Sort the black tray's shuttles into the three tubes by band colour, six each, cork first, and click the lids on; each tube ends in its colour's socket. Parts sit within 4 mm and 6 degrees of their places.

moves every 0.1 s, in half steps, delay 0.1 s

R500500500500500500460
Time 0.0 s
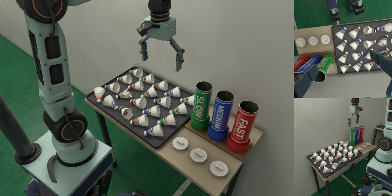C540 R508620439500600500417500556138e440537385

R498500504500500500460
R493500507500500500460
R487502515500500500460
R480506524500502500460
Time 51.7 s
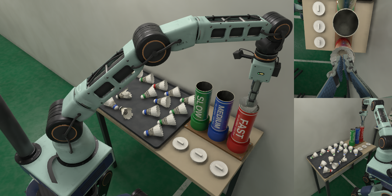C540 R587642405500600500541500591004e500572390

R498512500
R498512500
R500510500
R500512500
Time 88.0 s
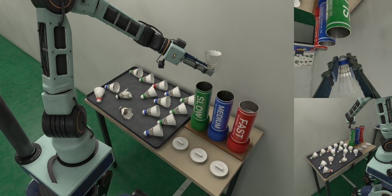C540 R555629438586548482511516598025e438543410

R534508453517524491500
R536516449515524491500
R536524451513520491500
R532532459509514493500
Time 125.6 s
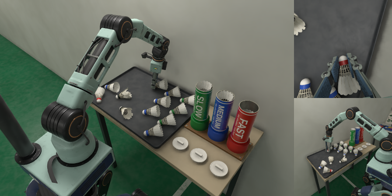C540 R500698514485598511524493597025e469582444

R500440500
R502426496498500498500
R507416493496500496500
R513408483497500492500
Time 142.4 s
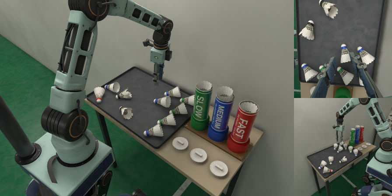C540 R503671480487599506541500591040e459556424

R487584511505502512500
R494572503
R498562500
R500550498
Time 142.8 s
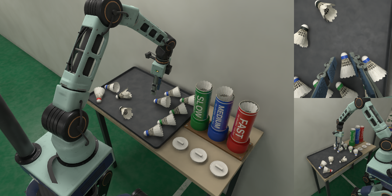C540 R502687481481598508542501591040e466563429

R500544500
R500540500
R500540500
R500538500
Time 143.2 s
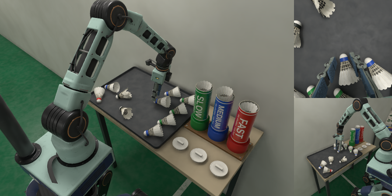C540 R502696481481598508542501591040e468567432

R500534500
R500526500
R500516500
hold
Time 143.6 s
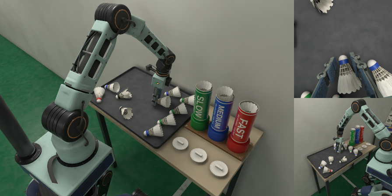C540 R502702481481598508542500591040e470570434

hold
R500500500502500500481
hold
R500500500500500500500
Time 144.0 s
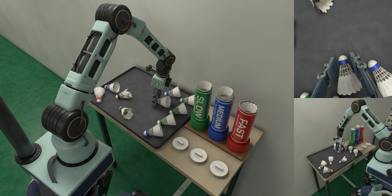C540 R502702481481598509542500591034e471570433

hold
hold
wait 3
R500494500
R500486500
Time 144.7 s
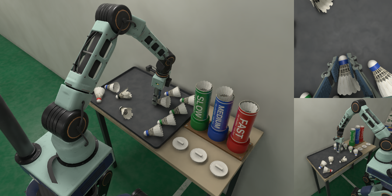C540 R502702481481598509542500591025e470570433

R500474500
R500464500
R502450500
R502438498
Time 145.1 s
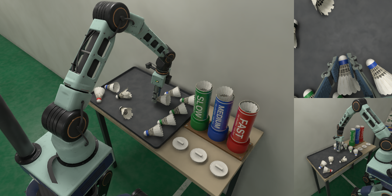C540 R502696481481598509542500591025e468566431

R502422496498500496500
R504412494495500492500
R511404491491498485500
R519404484490498479500
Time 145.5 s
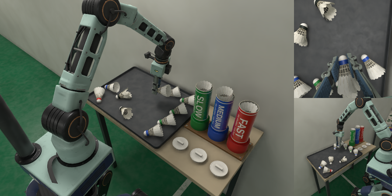C540 R503678480486599507542499591025e459557425

R526402478488498473500
R530406472487498469500
R537414467485498467500
R541426463485498467500
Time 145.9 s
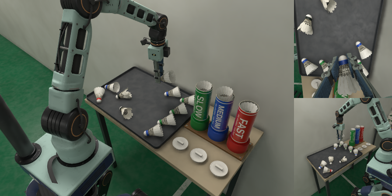C540 R508657475507600499540498591025e448549418

R546432460485498465500
R548436456483498464500
R550444454483498464500
R552450454485498465500
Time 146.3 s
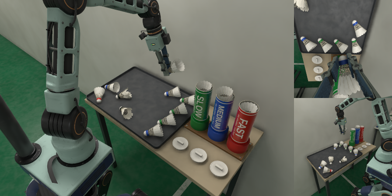C540 R518643466531594489538498592025e441545412

R554454452485498465500
R554456450485496465500
R559462445483498464500
R561466443485498465500
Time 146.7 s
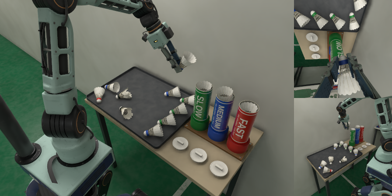C540 R530633456555581480536498593025e437543409

R567472439485498465500
R572476436485498465500
R576480430487498467500
R574488430487498469500
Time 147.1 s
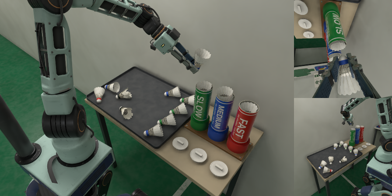C540 R545627442574562473534499594025e436543409

R570500434488498473500
R565510439492498479500
R555522448495498486500
R544532458497500492500
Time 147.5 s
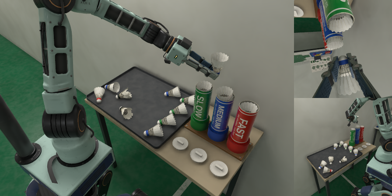C540 R560627429584546471533500594025e438546416

R528536472
R517536483
R507528493
R502518498
